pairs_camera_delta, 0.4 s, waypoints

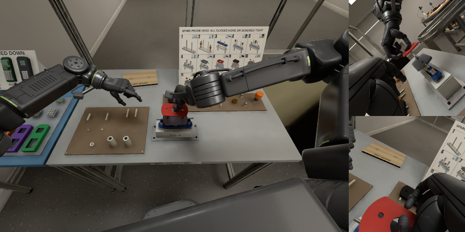R 0 -38 501, -34 57 75, -4 -81 59, 5, tips 14 25 91, 15 49 92, 5 36 55, -8 33 50, -17 32 46. L -165 -54 539, 42 58 69, -90 16 42, 46, tips 12 1 103, 13 -79 103, 5 -36 62, -8 -33 55, -18 -32 50. Base. Head -13 53. Camera 534, 0 -59 -80

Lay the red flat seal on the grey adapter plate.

R: position x=-1 y=+6 z=+6 rotation rx=-0.3 ry=+0.6 rz=+0.6 grip=-5 thumb thumb_x=+1 thumb_y=+4 thumb_z=-2 index index_x=+1 index_y=-5 index_z=-3 middle middle_x=+0 middle_y=+0 middle_z=+0 ring ring_x=+0 ring_y=+0 ring_z=+0 little little_x=+1 little_y=+0 little_z=+0 | L: position x=+0 y=+0 z=+0 grip=-1 thumb thumb_x=+0 thumb_y=+0 thumb_z=+0 index index_x=+0 index_y=+1 index_z=+0 middle middle_x=+0 middle_y=+0 middle_z=+0 ring ring_x=+0 ring_y=+0 ring_z=-1 little little_x=+0 little_y=+0 little_z=+0 | base forward=+0 left=+0 turn_left=+0.0 | head pan=+0.1 tilt=-0.1
